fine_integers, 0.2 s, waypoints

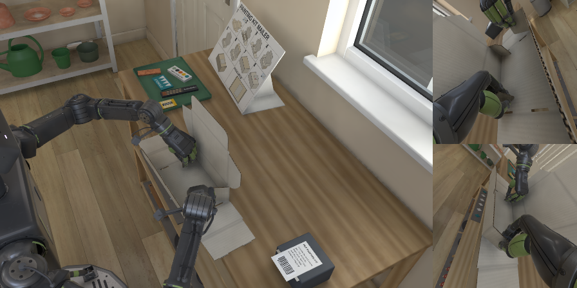R 504 -142 861, 18 2 -98, 32 95 7, 0, tips 16 41 123, 20 53 125, 5 51 125, -12 47 121, -27 50 109. L 562 90 821, 24 0 -97, -41 91 -10, 0, tips 15 -35 122, 21 -48 125, 3 -46 123, -11 -45 120, -24 -47 108. Base. Camera 215 -768 1843, 34 62 -71, 89 -46 2
50370,-14166,86066,4837,29298,653,0,1625,4072,12340,2047,5312,12515,480,5098,12453,-1245,4720,12143,-2736,4975,10930,56186,9010,82110,-6213,28386,-708,0,1463,-3541,12164,2054,-4759,12473,284,-4558,12343,-1139,-4466,12035,-2374,-4667,10847,0,0,0

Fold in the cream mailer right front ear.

50953,-11346,85968,-3519,29698,42,52,1825,7472,10440,1902,3178,11504,430,4225,12000,-1156,4270,11938,-2714,5042,10926,56029,9108,80569,-6256,28677,-576,0,1905,-6473,10794,1862,-2773,11442,543,-3729,11881,-1106,-4295,11952,-2677,-4770,10901,-41,5,-1
